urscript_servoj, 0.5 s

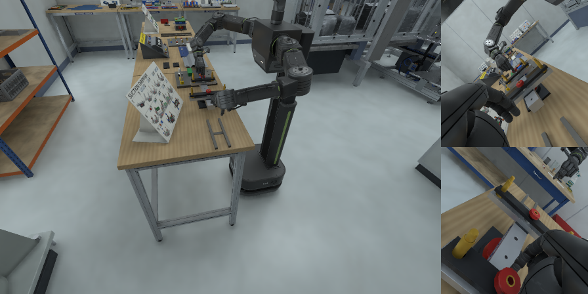R joints 97 57 -113 108 121 -47 -56, 444 -151 1014, -2 2 -100, 0 100 2, 17, tips 12 19 104, 13 59 105, 5 38 53, -9 36 48, -18 35 44. L joints 82 77 -91 82 147 -81 -95, 445 355 1070, 0 -34 -94, -1 94 -34, 52, tips 13 -7 105, 20 -71 106, 6 -72 105, -9 -34 55, -18 -33 50. Torso joints 806. Base. Camera 655 1177 1595, -19 -71 -67, -97 23 2
servoj([1.6852, 0.9870, -1.9638, 1.8922, 2.1107, -0.8122, -0.9696]) # right
rq_move(202) # right
set_thumb([0.012, 0.019, 0.104]) # right
set_index([0.013, 0.059, 0.105]) # right
set_middle([0.005, 0.038, 0.053]) # right
set_ring([-0.009, 0.036, 0.048]) # right
set_little([-0.018, 0.035, 0.044]) # right
servoj([1.4228, 1.3433, -1.5832, 1.4344, 2.5661, -1.4066, -1.6505]) # left
rq_move(91) # left
set_thumb([0.013, -0.007, 0.105]) # left
set_index([0.020, -0.071, 0.106]) # left
set_middle([0.006, -0.072, 0.105]) # left
set_ring([-0.009, -0.034, 0.055]) # left
set_little([-0.018, -0.033, 0.050]) # left
set_torso([0.806])
set_base([0.000, 0.000, 0.0000])

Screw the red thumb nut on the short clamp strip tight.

rq_move(216) # right
set_thumb([-0.005, 0.023, 0.104]) # right
set_index([0.029, 0.055, 0.105]) # right
set_middle([0.005, 0.038, 0.056]) # right
set_ring([-0.009, 0.035, 0.050]) # right
set_little([-0.017, 0.034, 0.046]) # right
rq_move(90) # left
set_index([0.020, -0.072, 0.106]) # left
set_ring([-0.009, -0.034, 0.056]) # left
set_little([-0.017, -0.033, 0.050]) # left
set_base([0.000, 0.000, -0.0005])
